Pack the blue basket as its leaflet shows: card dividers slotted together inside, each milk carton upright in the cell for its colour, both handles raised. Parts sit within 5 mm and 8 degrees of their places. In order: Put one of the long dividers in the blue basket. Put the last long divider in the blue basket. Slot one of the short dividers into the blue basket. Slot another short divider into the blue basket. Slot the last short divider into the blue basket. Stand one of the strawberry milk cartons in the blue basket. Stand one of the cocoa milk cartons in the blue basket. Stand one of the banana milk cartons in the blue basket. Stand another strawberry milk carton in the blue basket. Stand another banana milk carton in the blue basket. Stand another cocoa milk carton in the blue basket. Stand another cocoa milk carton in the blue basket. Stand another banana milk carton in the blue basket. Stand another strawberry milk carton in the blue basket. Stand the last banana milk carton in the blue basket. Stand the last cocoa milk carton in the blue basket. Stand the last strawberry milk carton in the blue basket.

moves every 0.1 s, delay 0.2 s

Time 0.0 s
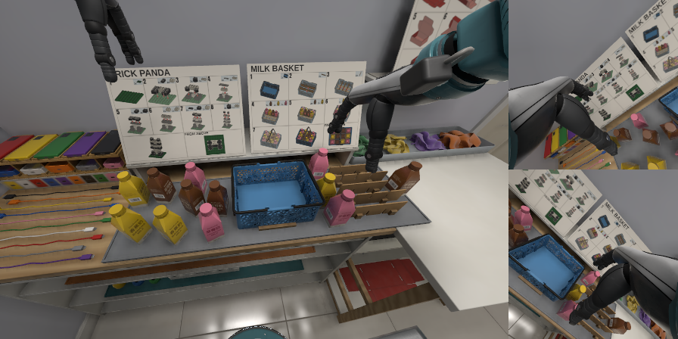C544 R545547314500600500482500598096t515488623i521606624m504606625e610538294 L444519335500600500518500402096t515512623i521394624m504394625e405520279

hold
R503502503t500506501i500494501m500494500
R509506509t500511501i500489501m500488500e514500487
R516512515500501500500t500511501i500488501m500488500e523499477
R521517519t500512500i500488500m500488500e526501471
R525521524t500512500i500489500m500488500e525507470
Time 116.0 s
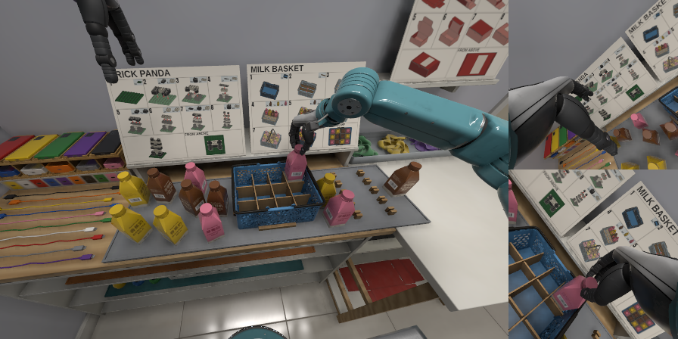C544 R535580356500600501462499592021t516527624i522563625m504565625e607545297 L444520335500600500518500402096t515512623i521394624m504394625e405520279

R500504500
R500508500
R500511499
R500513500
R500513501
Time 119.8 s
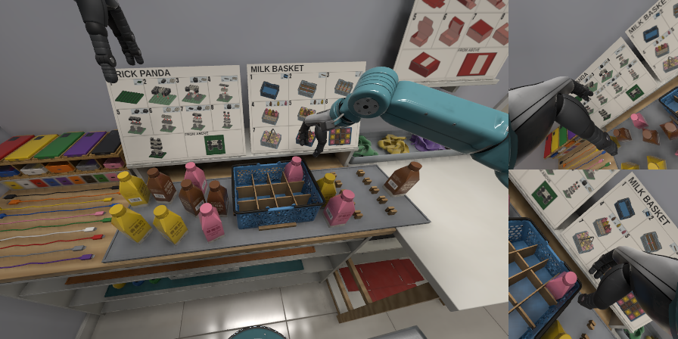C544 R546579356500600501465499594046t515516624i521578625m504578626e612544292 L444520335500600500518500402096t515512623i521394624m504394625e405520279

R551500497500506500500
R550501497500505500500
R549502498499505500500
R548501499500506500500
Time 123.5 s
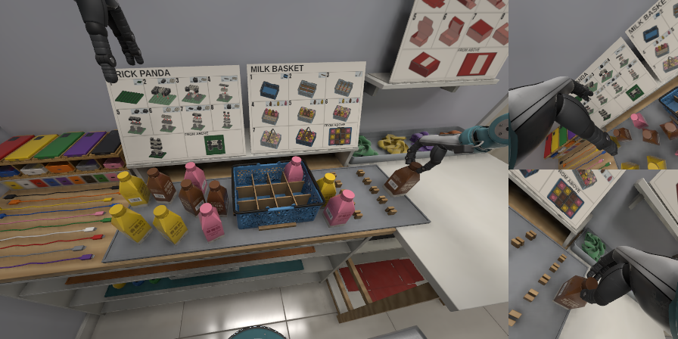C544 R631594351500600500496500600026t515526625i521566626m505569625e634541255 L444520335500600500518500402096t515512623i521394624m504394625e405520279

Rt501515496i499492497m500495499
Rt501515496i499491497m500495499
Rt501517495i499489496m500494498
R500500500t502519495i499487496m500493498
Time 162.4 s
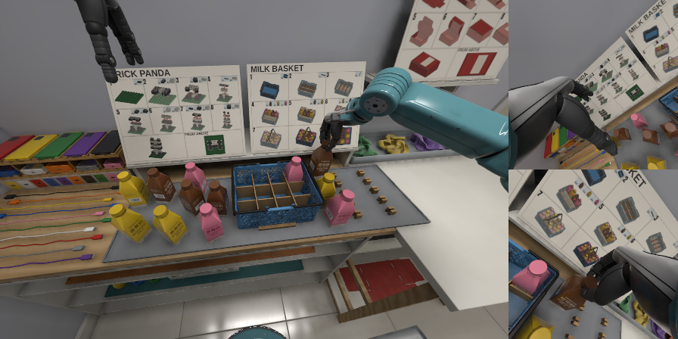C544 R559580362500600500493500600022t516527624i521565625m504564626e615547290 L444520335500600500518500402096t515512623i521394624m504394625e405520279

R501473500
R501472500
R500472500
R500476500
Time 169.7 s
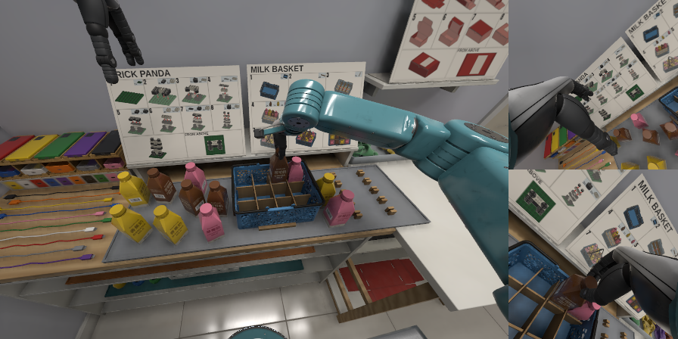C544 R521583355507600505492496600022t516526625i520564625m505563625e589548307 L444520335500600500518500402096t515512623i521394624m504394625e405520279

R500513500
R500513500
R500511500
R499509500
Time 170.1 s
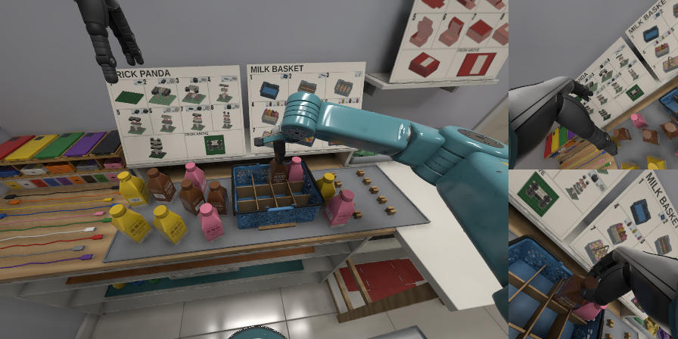C544 R521588355507600504492496600022t516526625i520564625m505563625e590551307 L444520335500600500518500402096t515512623i521394624m504394625e405520279

R499506500
R500504499
hold
R500500500
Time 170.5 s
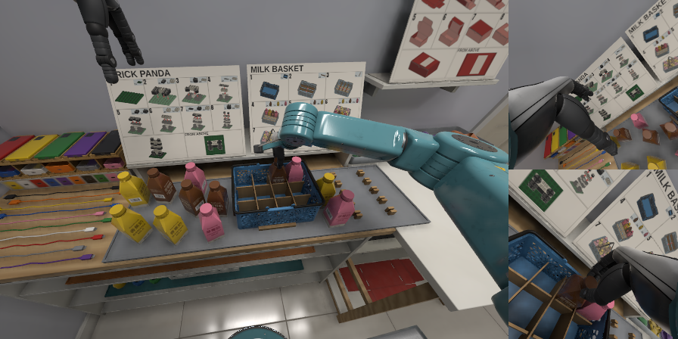C544 R521593355507600504492496600022t516526625i520564625m505563625e590553307 L444520335500600500518500402096t515512623i521394624m504394625e405520279

hold
hold
R500500500t501523493i500488496m499489495
Rt500508498i500496499m500496498
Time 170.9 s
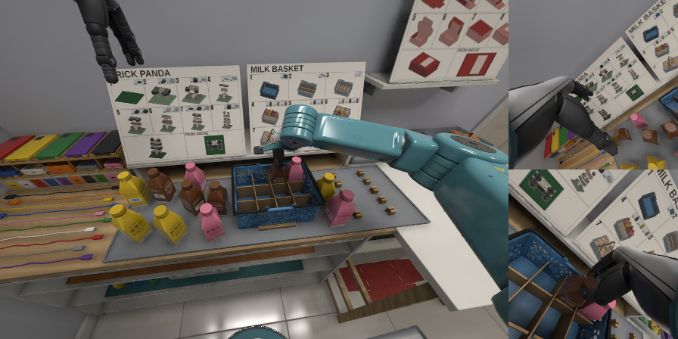C544 R521593355507600505492496600022t516526625i520564625m505563625e590553307 L444520335500600500518500402096t515512623i521394624m504394625e405520279

Rt500499500i500501500m500501500
Rt500499500
Rt500498500i499502500m501502500
Rt500498500i500502500m501502500
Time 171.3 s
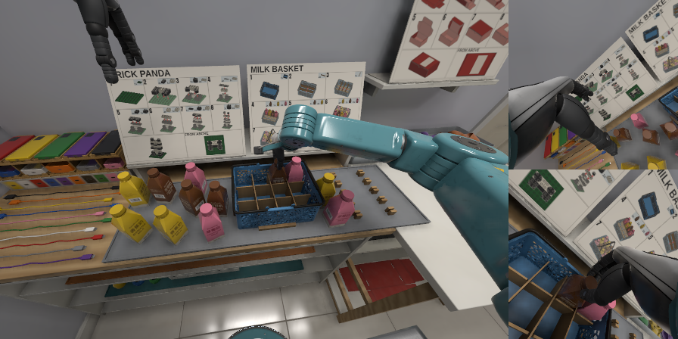C544 R521594355507600505492496600025t516524625i521566625m505564625e590553307 L444520335500600500518500402096t515512623i521394624m504394625e405520279

Rt500495500i500505500m501507500
Rt500493500i500510500m499512500
Rm499512499
Rt500497500i500504500m499506500
Rm499500500
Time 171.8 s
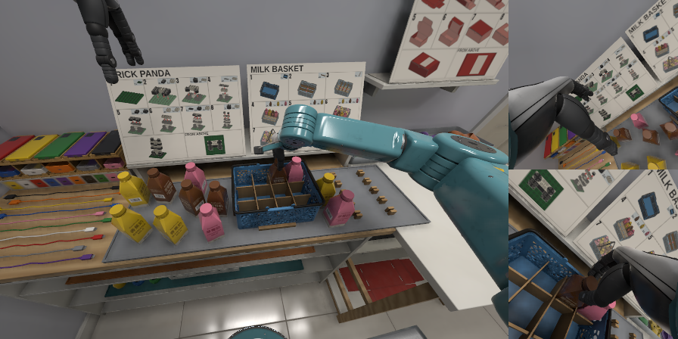C544 R521593355507600505492496600037t516520625i521572625m506572626e590553307 L444520335500600500518500402096t515512623i521394624m504394625e405520279

hold
hold
Rt499501500
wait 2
R500492500 L500506496t500495501i500505501m500506500e494502497
R500482500 L500514492t500489501i500511501m500511500e487503493
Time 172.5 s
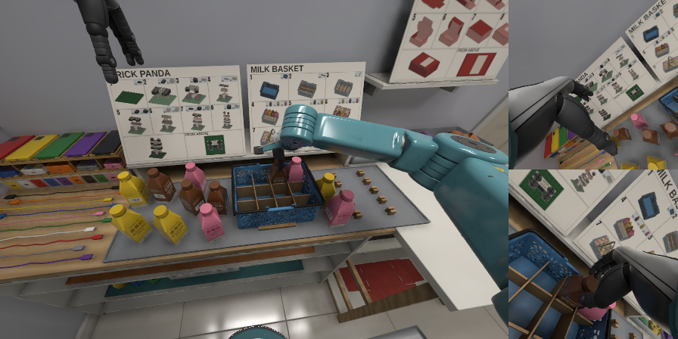C544 R521593355507600505492496600044t515517625i521576625m504576625e590553307 L444520335500600500518500402096t515512623i521394624m504394625e405520279

R501472499 L499524488t500489501i500512501m500512500e479505488
R505468498e503483501 L499530485t500488500i500512500m500512500e476506485
R517471499500497500500 L499535483500501500500t500488500i500511500m500512500e474507482
R529477498500495500500 L498538481t500488500i500511500m500512500e474505479
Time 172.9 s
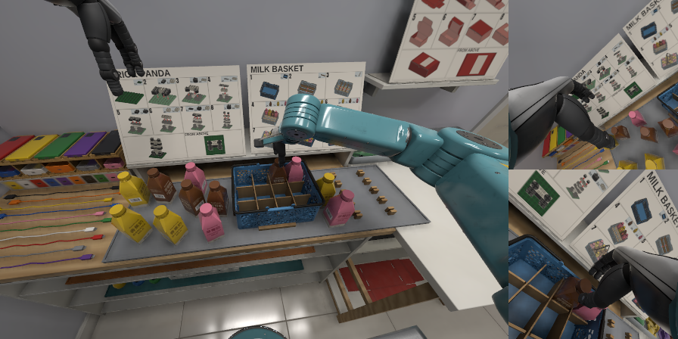C544 R521586355507600505492496600043t515518625i521576625m504576625e590550307 L444525332500600501518501402083t515502624i521405626m504404625e400521277

R541488496499493501500 L496541481t500488500i500510500m500511500e474507478
R548494496498491501500 L495540483t500492500i500504500m500502500e478511481
R550498495498491501500 L495540485499501499500t500501500m500501500e482516485
R549496494499491501500 L496539485t500499500i500502500m500503500
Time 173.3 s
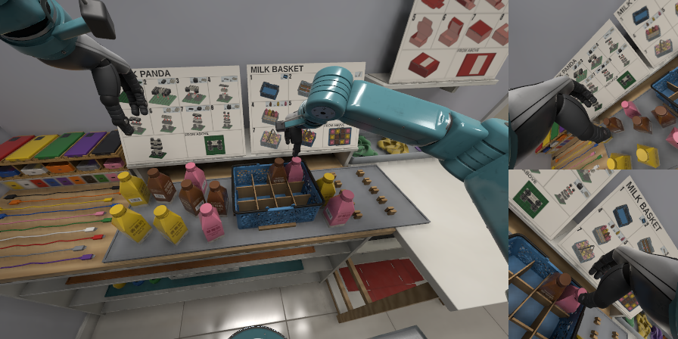C544 R532577354506600505486496599043t515518625i521576625m504576625e600545302 L443541324500600501517501401055t515489624i521418626m504418625e389524268

R549497495498491501500 L497540485t500492499i500507499m500505499
R550496497498491501500 L498538486t500499500i500502500m500502500
R550498497498491501500e527493463 L498539484t500496500i500503500m500502500
R549499496499491501500 L497540483t500502500i500498500m500500501
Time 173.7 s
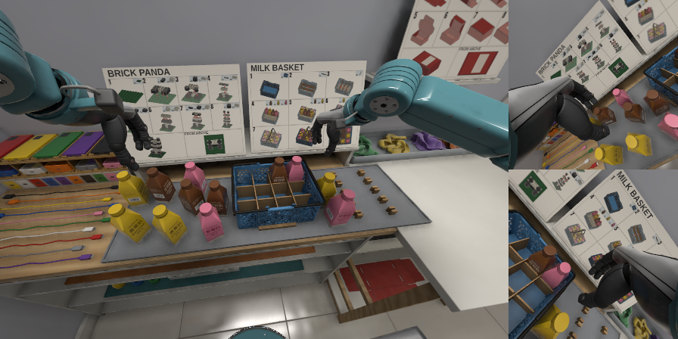C544 R553575351504600504472498596043t515518625i521576625m504576625e618544287 L441558317500600501516501401048t515484624i521422625m504422625e382531262

R548499495499491501500 L498541485500501500500t500501500
R548500494498491501500 L499542489
R542499495498492501500 L500537495
R534498496499494501500 L501531498
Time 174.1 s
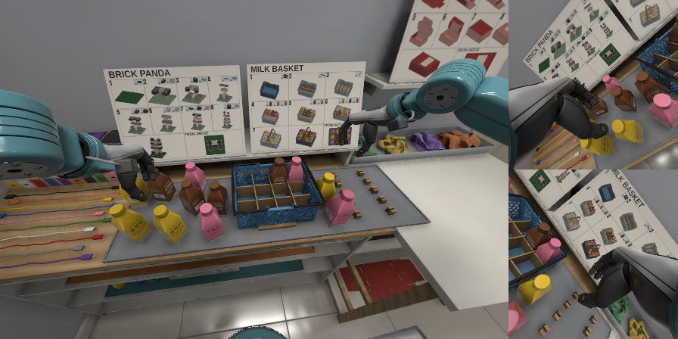C544 R574575350502600502460499591043t515518625i521576625m504576625e628543272 L441575311500600501515501401045t515483624i521423625m504422626e378540257

R525499497499496501500 L501524499
R519500498499497500500 L502517500
R510501499500498500500 L501510500
L500507500
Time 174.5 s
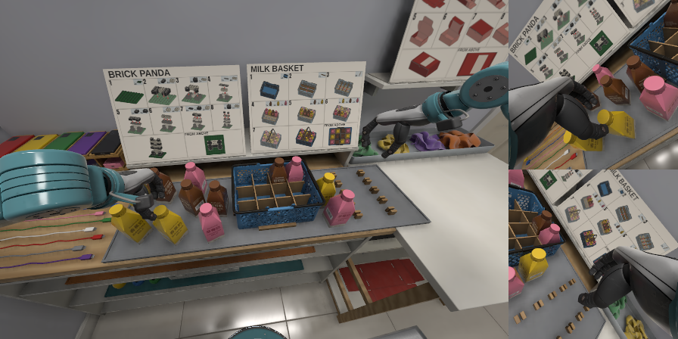C544 R589574348500600500451500587043t515518625i521576625m504576625e631541264 L441589309500600501515500401046t515484624i521422625m504422626e377547256

R500500500 L500507499
L500508499
L500507500
L500505501
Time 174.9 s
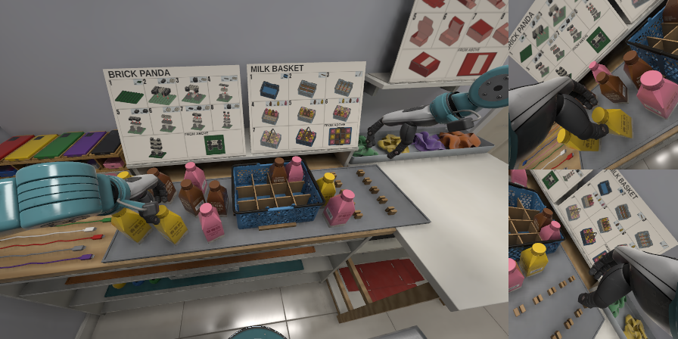C544 R591574347500600500450500586043t515518625i521576625m504576625e632541262 L441593309500600501515500401046t515484624i521422625m504422626e377549255

hold
hold
hold
Lt500495500i500504500m500506499
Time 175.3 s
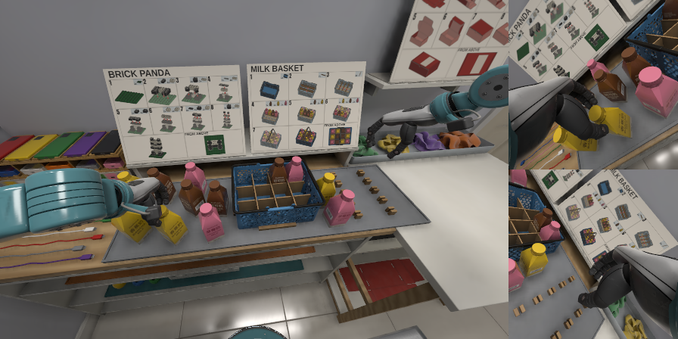C544 R591574347500600500450500586043t515518625i521576625m504576625e632541263 L441595309500600501515500401046t515484624i521422625m504422626e377550255

L500499500
Li500504500m500506500
L500499500t500496500i500504500m500505500
Lt500496500i500504500m500505500
Li500504500m500505500
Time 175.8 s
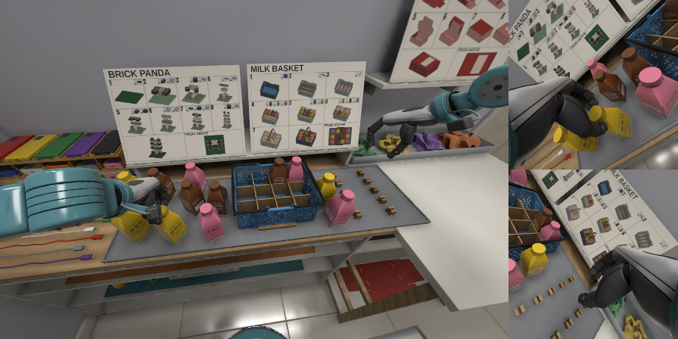C544 R591574347500600500450500586043t515518625i521576625m504576625e632541263 L441595309500600501515501401037t515479624i521427625m504429625e377550255

Lt500496500i500504500m500505500
Lt500496500i500504500m500505500
Lt500496500i500504500m500505500
Lt500501500i500502500m500500499
